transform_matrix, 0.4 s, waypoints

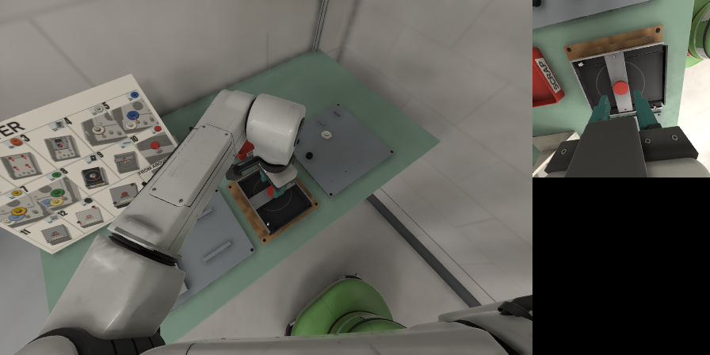R 649 33 89, 0 1 -100, -100 1 0, 44. Base. Head -34 64. Camera 493 160 542, 36 -25 -90, -57 -82 0
matrix: -0.011 -1.000 0.002 0.649 -1.000 0.011 0.006 0.033 -0.006 -0.002 -1.000 0.089; gripper: 0.044
base: 0.000 0.000 0.000
head: -0.602 1.119

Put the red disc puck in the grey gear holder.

matrix: -0.008 -1.000 -0.001 0.649 -1.000 0.008 -0.003 0.030 0.003 0.001 -1.000 0.071
